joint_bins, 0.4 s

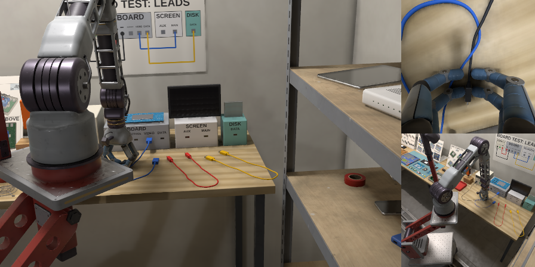R joints -39 54 117 0 9 -76, 578 294 800, 0 0 -100, -43 90 0, 11, tips 19 -14 130, 18 13 131, -18 13 131, -18 -13 131. Torso joints 518. Base. Camera -303 -957 1437, 68 66 -33, 69 -72 -3

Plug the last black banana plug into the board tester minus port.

128 128 128 128 128 128 0 128 132 126 128 120 124 128 120 124 128 136 124 128 128 128 128
